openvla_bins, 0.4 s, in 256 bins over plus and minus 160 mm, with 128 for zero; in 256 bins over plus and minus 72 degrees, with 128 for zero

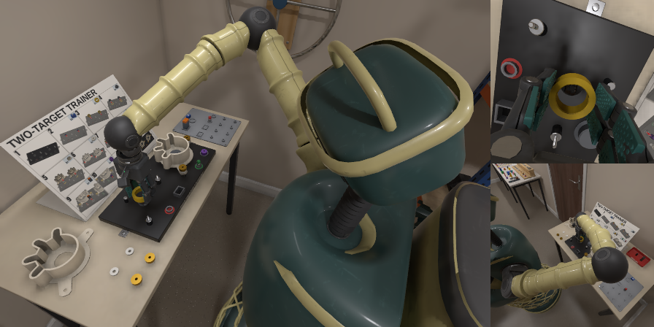R -327 88 809, -10 70 70, -95 -28 15, 51. Base. Camera 737, 9 -70 -70

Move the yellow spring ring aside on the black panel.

127 128 126 128 128 128 96 128 128 128
